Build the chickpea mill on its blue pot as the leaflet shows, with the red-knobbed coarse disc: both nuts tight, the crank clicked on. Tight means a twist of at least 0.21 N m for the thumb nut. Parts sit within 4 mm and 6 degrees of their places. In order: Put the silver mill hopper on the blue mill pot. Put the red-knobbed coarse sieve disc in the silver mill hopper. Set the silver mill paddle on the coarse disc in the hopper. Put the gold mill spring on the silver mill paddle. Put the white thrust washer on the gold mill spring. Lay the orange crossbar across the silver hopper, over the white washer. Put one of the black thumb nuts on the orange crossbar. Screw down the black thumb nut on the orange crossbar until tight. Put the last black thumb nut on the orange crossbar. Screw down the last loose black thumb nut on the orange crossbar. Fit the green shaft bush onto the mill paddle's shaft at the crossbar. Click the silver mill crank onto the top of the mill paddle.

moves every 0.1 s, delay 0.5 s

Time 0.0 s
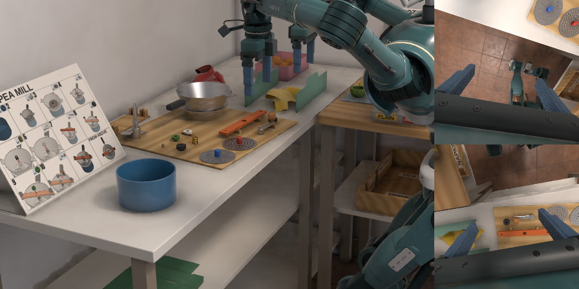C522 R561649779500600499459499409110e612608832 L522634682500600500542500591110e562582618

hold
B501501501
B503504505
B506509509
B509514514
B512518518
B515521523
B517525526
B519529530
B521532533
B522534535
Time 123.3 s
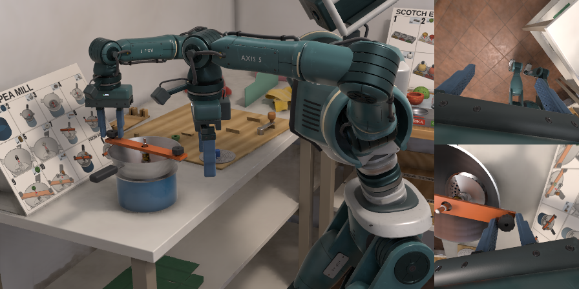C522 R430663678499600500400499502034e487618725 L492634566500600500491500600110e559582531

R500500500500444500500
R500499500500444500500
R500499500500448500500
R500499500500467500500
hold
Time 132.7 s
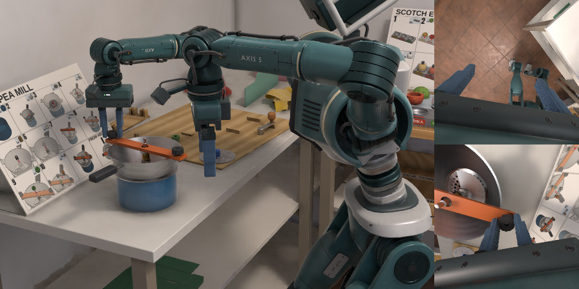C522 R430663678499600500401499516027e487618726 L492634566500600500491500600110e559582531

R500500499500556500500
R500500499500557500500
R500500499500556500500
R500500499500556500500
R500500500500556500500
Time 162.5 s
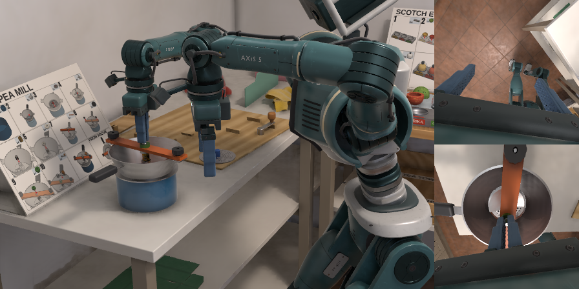C522 R451661663500600501529499596006e488616728 L492634566500600500491500600110e559582531

R500499500
hold
hold
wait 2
R501499501
R503490504500498500500
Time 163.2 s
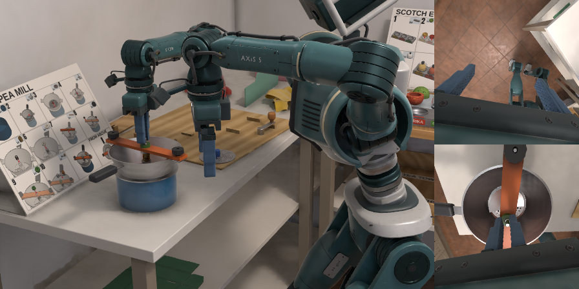C522 R451661663500600501529499596018e488616728 L492635566500600500491500600110e559582531

R505481510500497500500
R511483521500494501500e509490520
R517492532500490500508
R523502543500486500500
R527508549500484500500
R531512551500484499500
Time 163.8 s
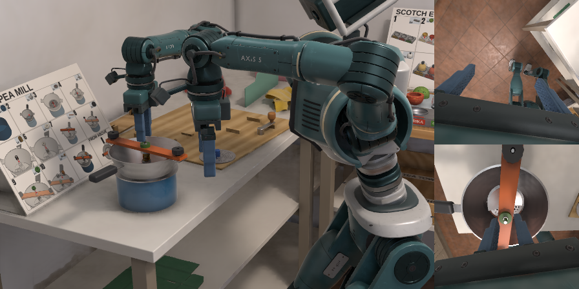C522 R452658664500600501527499596028e489615728 L492635566500600500491500600110e559582531

R533514551500484499500
R533514550500484499500
R532513549500484500500
R533513549501483500500
R534514549501483499500
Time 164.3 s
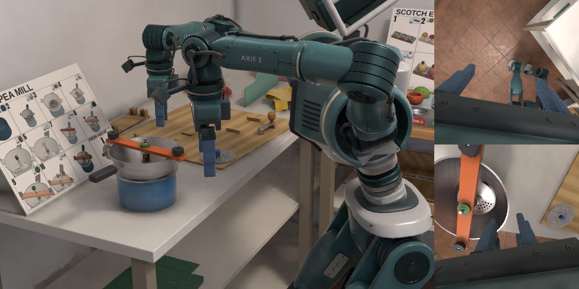C522 R463657685499600501505499600036e497615747 L492634566500600500491500600110e559583531

R535513549500484499500
R535513548500484499500
R536513546501484500500
R537514545501483500500
R538513544500483499500
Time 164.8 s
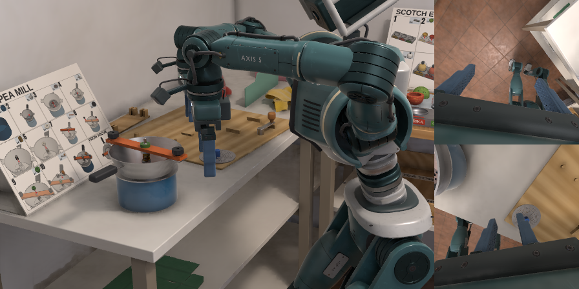C522 R480664712499600501475499597036e520622771 L492634566500600500491500600110e559583531

R539512544500484499500e568509498 Le500500500
R538511543500484500500e566511491
R537511540500484500500e561509486
R534510537501486499500e551505484
R531509532501488499500e542505483
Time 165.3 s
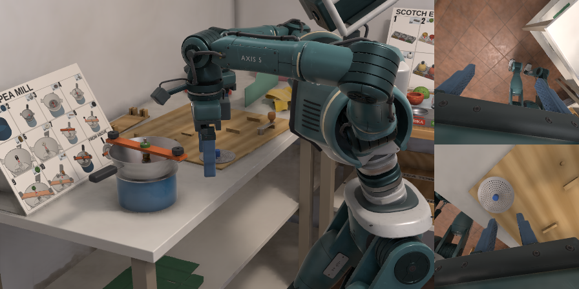C522 R499671738499600500446499584036e554627784 L492634566500600500491500600110e559583531

R527509528501489500500
R524509525500490500500
R519509520500492500500
R514509515500495499500
R507506508501497499500
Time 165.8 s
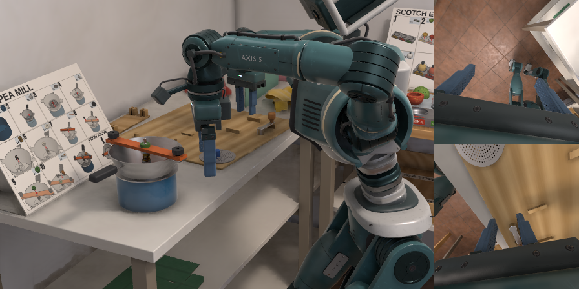C522 R518677759499600500426499567036e588631779 L492634566500600500491500600110e559582531

hold
R500500500500500500500
hold
R500503500
R499516500
